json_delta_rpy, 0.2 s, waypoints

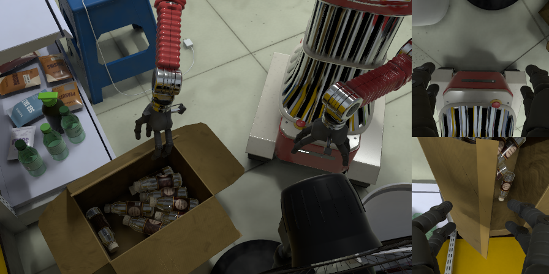R 503 -499 358, 33 -18 -93, 62 78 7, 80, tips 18 -48 147, 18 47 147, -18 47 147, -18 -48 147. L 398 -6 386, 0 0 -100, 0 -100 0, 126, tips 18 74 147, 18 -74 147, -18 -74 147, -18 74 147. Camera 1101 -135 1407, -53 -17 -83, -29 96 -1

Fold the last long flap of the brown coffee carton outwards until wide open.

{"right": {"position": {"x": -7.1, "y": -8.7, "z": -26.3}, "rotation": {"roll": -0.1, "pitch": -0.1, "yaw": 0.0}, "grip": 0.64, "thumb": {"thumb_x": 0.0, "thumb_y": 0.1, "thumb_z": 0.0}, "index": {"index_x": 0.0, "index_y": 0.3, "index_z": 0.0}, "middle": {"middle_x": 0.0, "middle_y": 0.3, "middle_z": 0.0}, "ring": {"ring_x": 0.0, "ring_y": 0.3, "ring_z": 0.0}}, "left": {"position": {"x": 0.1, "y": 0.0, "z": -0.1}}}
